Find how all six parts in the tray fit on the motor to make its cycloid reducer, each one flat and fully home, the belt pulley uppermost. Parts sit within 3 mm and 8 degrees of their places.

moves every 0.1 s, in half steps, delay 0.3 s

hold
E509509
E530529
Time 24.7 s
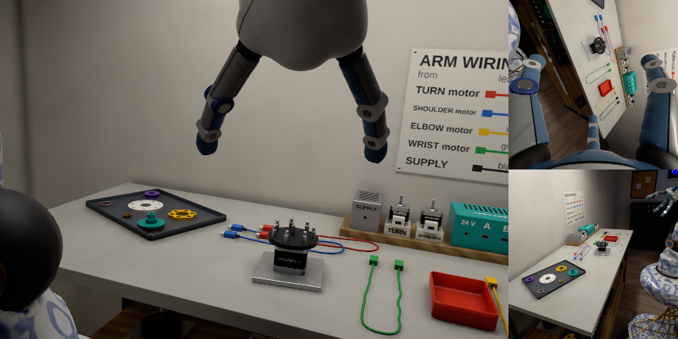C512 R508506342506565576588461527142t500418647i571541647m429541647e427459323

E551549
E557554
E541539
hold
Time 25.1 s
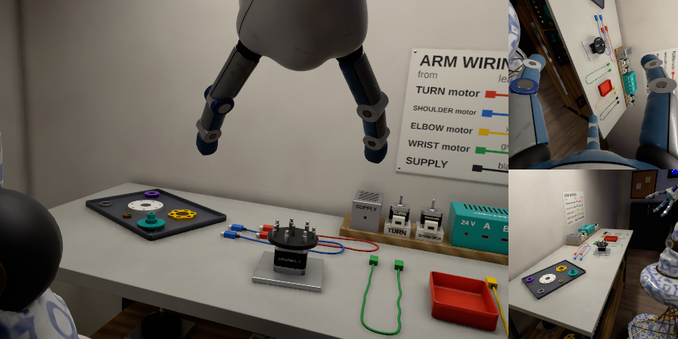C512 R508506342506565576588461527142t500418647i571541647m429541647e427459323

hold
hold
hold
hold
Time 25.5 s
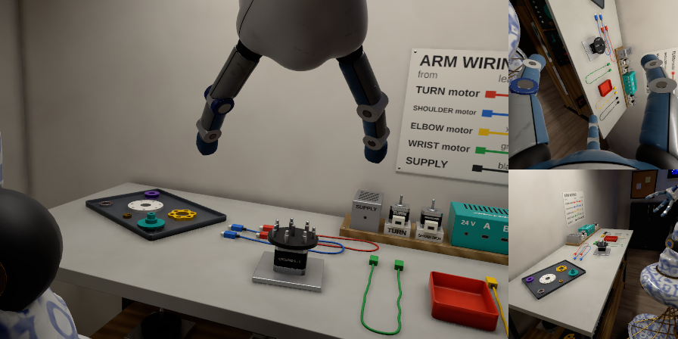C512 R508506342506565576588461527142t500418647i571541647m429541647e427459323

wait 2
B506504500
B516510500
B527517500
B535522500
B541525500
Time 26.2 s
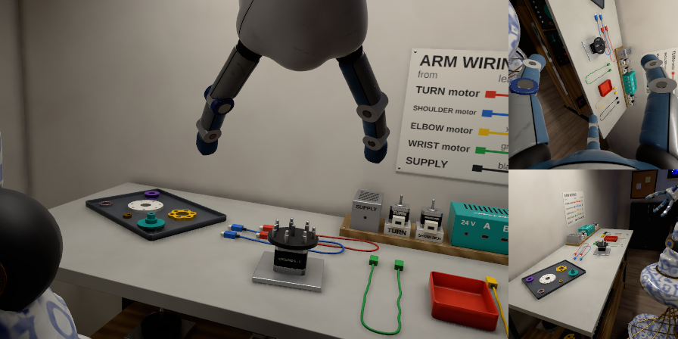C512 R508506342506565576588461527142t500418647i571541647m429541647e427459323

B544527500
B544527500
B541525500
B534521500
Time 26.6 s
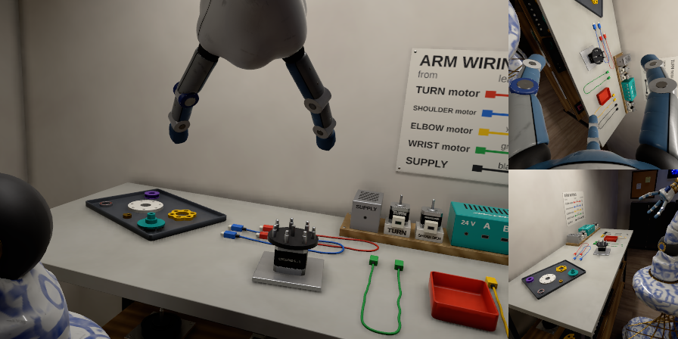C512 R497506360506565576588461527142t500418647i571541647m429541647e415459343

B525516500
B514509500
hold
hold
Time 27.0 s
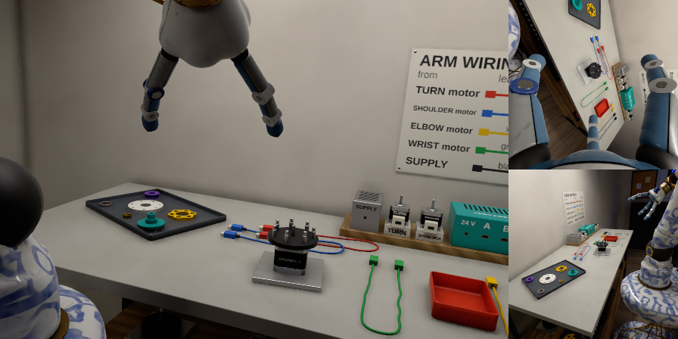C512 R488506375506565576588461527142t500418647i571541647m429541647e407459355

hold
hold
hold
hold
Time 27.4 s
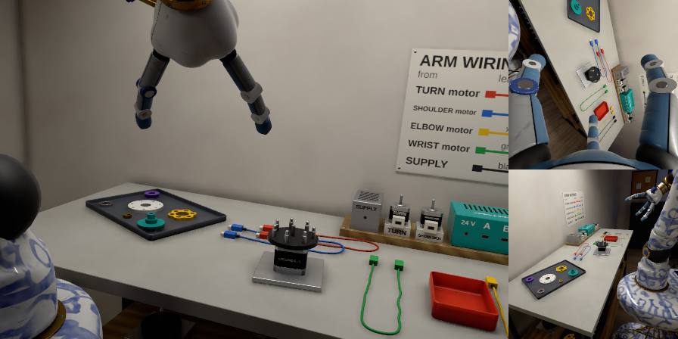C512 R486506378506565576588461527142t500418647i571541647m429541647e405459359

hold
hold
hold
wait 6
R495502507t500505500i495497500m505497500
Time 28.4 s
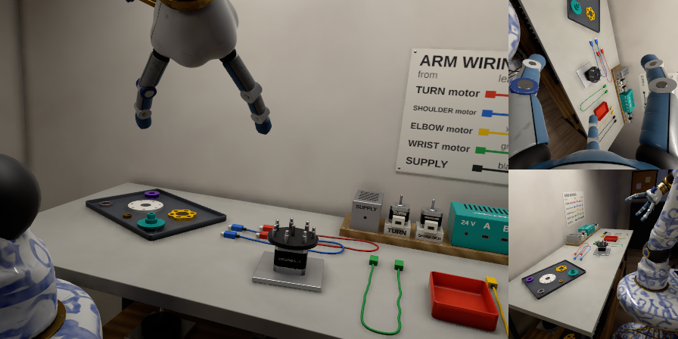C512 R485506378506565576588461527142t500418647i571541647m429541647e405459359

R491506516t500511500i491495500m509495500
R483510530498502500500t500512500i490494500m510494500
R477514541t500510500i491495500m509495500
R470518555498504502500t500507500i491495500m509495500e455512509
R464524566496504503500t500505500i491495500m509495500e450514516
R456528578496504503500t500505500i491495500m509495500e444518517
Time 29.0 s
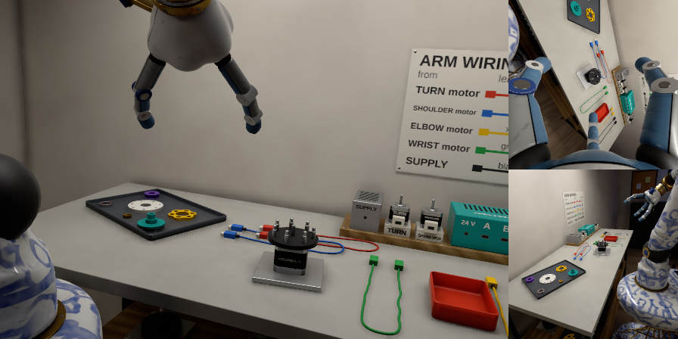C512 R483508383506565575588461526125t500429647i561535647m439535647e399460358

R453530582496504503500t500506500i491495500m509495500e443522511
R449534592496504503500t500507500i491495500m509495500e442526505
R445534596496504503500t500508500i491495500m509495500e445528500
R444536600497506505500t500508500i496498500m504498500e451526499
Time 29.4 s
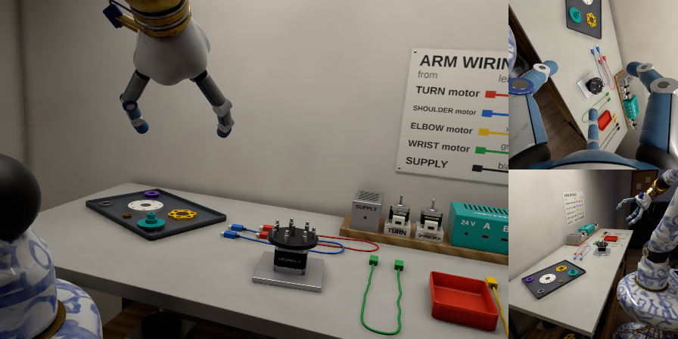C512 R475514398507567574590464525105t500437647i551530647m449530647e387464361

R443538603497506505500t500508500i496498500m504498500e459524498
R443538603496506503500t500508500e467520496
R442536601498504502500t500500499i494496499m506496499e477516496
R442534601499504504500t500511499i481488496m519488496e488508500
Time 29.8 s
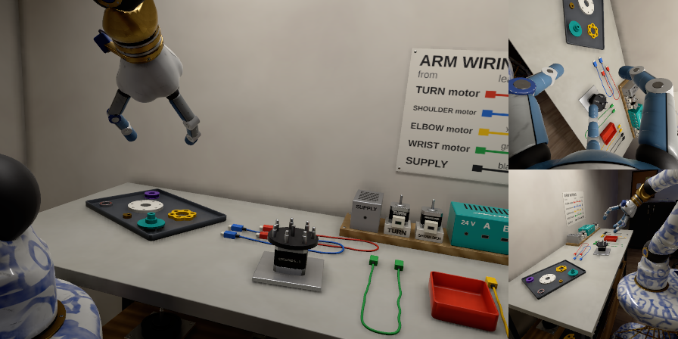C512 R463522420508570571592467523086t500446647i543525647m457525647e376470361

R444534600499504504500t500501500i499499500m501499500e499502504
R447532596498504502500t500502500i504502500m496503500e508494509
R450530587500504502500e513490514
R456526578501504504500e516488517
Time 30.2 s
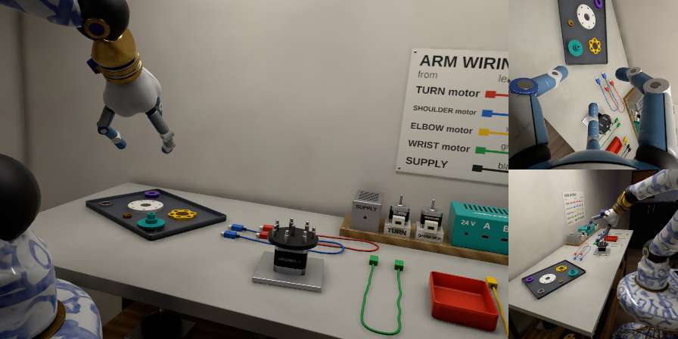C512 R451530443508573568593471520064t500454646i532518645m468518645e374472362

R461524573e521486522
R465518562500502502500e521488522
R471514548500502502500e516490519
R480508534
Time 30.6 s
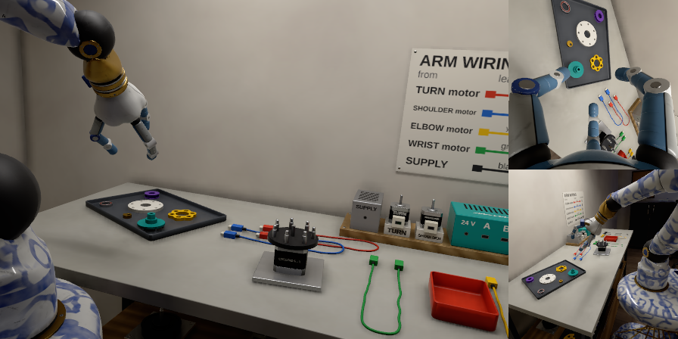C512 R441537461509575566595473517077t500453647i540523646m460523646e377469367

R488506525
hold
R498498502500500502500
hold
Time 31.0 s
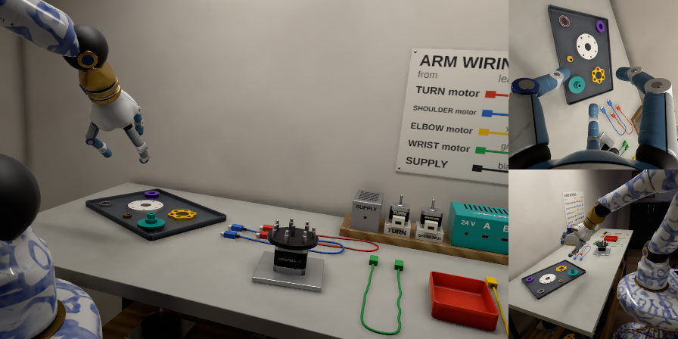C512 R436540470509575565595474516077t500453647i540523646m460524646e378468370

hold
hold
hold
hold
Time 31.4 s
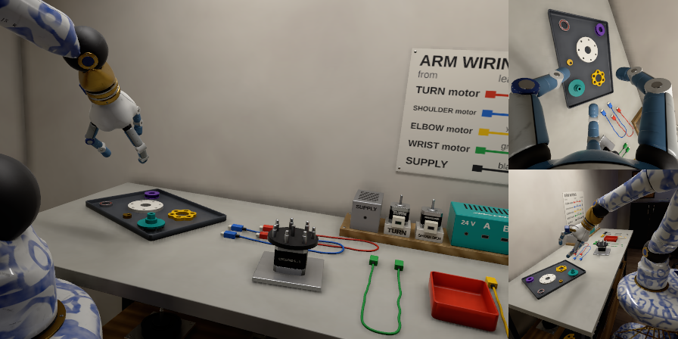C512 R435540472509575566595475516077t500453647i540523646m460524646e379467370

R500502502497496496500t500506497i495497496m505497497
R501506504495492493500t500510492i490495490m509494490
R499510506490486490500t500512489i488493487m511493487
R498514509483478485500t500512489i489494490m510494490
R496522513478472482500t500510493i491494495m510494495
R495528517476466480500i491495498m510494498
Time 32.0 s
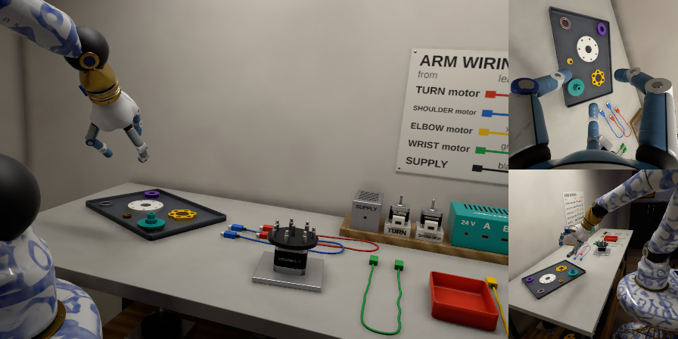C512 R435541472509577564594472521061t500460642i533519640m467519641e381467372

R494536520473462479500i495497499m505497499
R492544522471456477500t500503500i496498500m504498500e529496557
R491552526470452479500t500505500m502499500e526502570
R491560528468450482500t500499499i495498498m505497498e520512582
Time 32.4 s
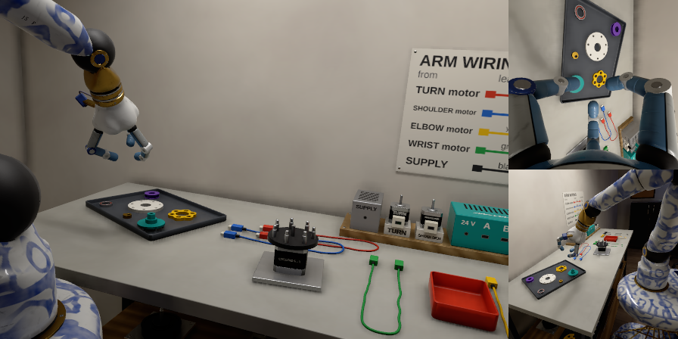C512 R434545474507584554583466543038t500472633i523513633m477513633e385465377

R491562528469448486500t500503497i491495495m510494495e509524586
R491562528469446488500t500501499i499499499m501499499
R492558524470448492500t500506498i497498498m503498498
R492554522473448495500t500502502i505503503m495503503
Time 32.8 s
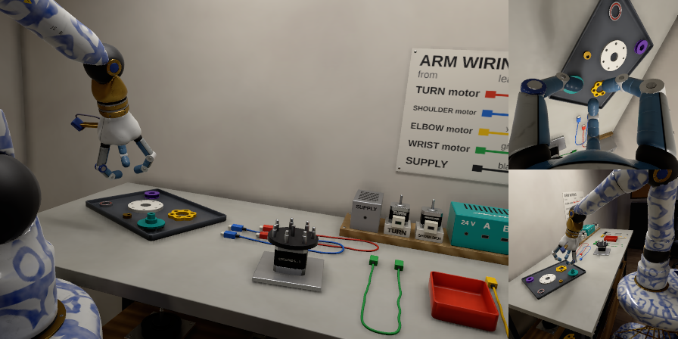C512 R432558480505594534552469580029t500474632i518511632m482510632e391467398

R494546520475452497500
R495540515477458498500
R498534511482466501500e501534547
R499528506486470503500e494536540
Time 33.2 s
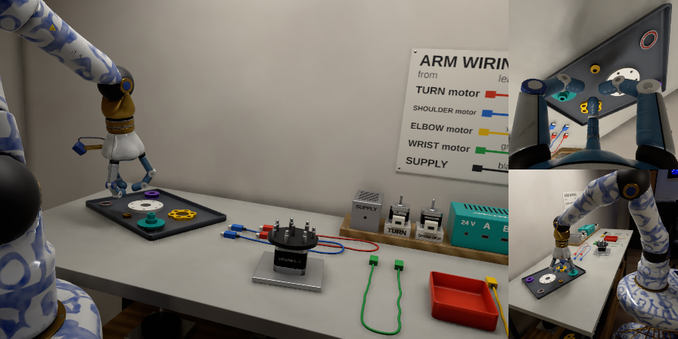C512 R430569485502599517519483597021t500478631i515509630m485508630e391474411

R499522504490478502500e489530529
R500516502494488501500e491522518
R502510500e492514510
R500506500500498500500e491510504
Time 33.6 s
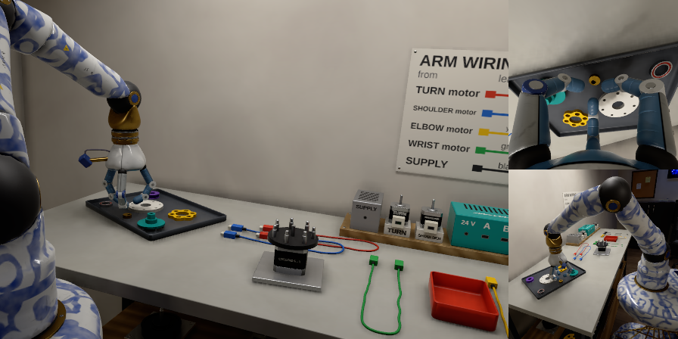C512 R430576487500600503490497599028t500478633i519511632m482511633e391482422

hold
hold
hold
hold
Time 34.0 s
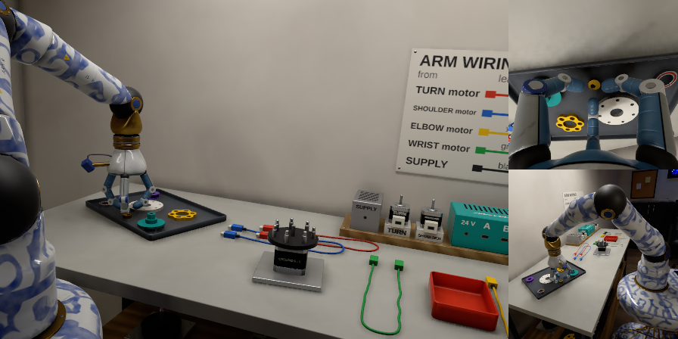C512 R429579487500600500484500599028t500478633i519511632m481511633e388486425

hold
R502504502500506500500t500503499i499499499m502499499
R502508502500512500500t500505498i496497498m504497498
R501512504500514500500t500502499i499499499m501499499
R502514502500514500500t500502499i497498499m503498498
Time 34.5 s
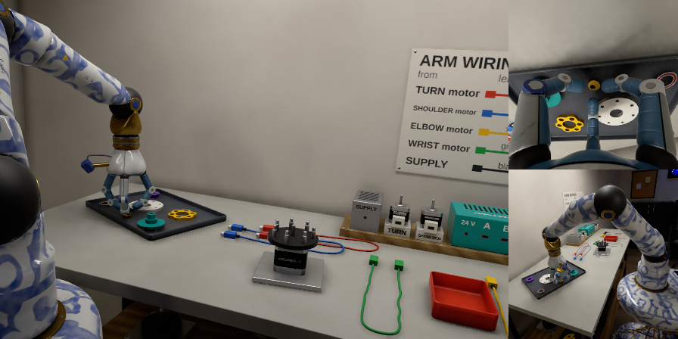C512 R430579487500600500486500599027t500478633i519511632m482511633e388486425

R502512502t500499501i501501501m499501501
R500508500t500499501
R500506500
R500506500
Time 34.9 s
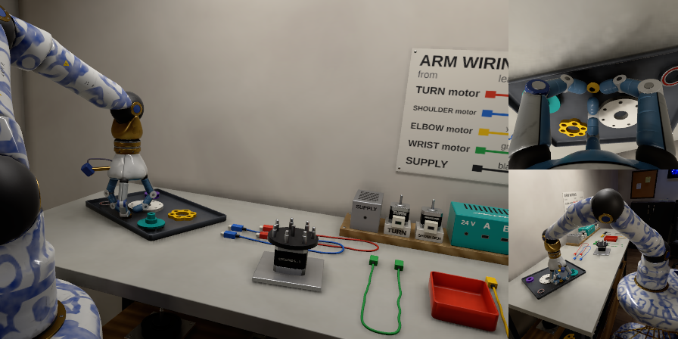C512 R430582488500600500494500600021t500481631i516509631m484509631e388488426

hold
hold
hold
Rt500505500i496498500m504498500
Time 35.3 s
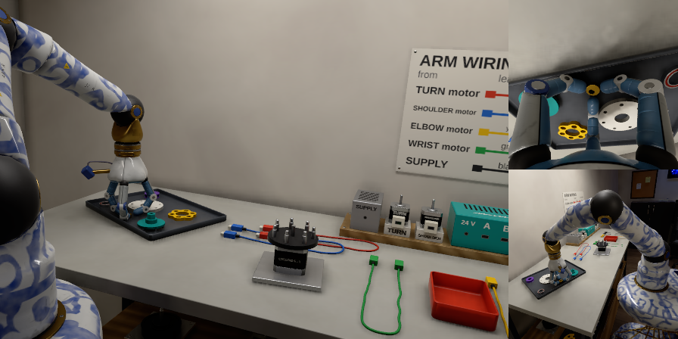C512 R430583488500600500494500600024t500480632i517510632m483510632e388489427

hold
Rt500505500m504498500
Rt500499500i501500500m504498500
Rm502499500
Rt500501498i497498498m502499498
Rt500504498i495497497m502498497
